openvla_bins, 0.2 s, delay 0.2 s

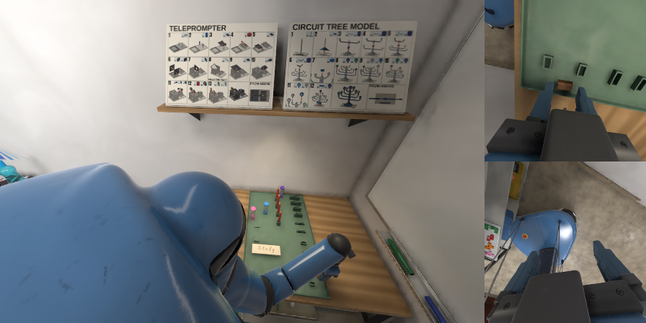R 278 725 293, 0 82 57, 50 50 -71, 94. L 338 474 696, 0 82 58, 5 -58 81, 41. Base. Head 60 35. Camera 1610, 0 -82 -57

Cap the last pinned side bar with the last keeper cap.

128 128 128 128 128 128 255 128 136 134 128 127 127 111 128 128 128 128 128
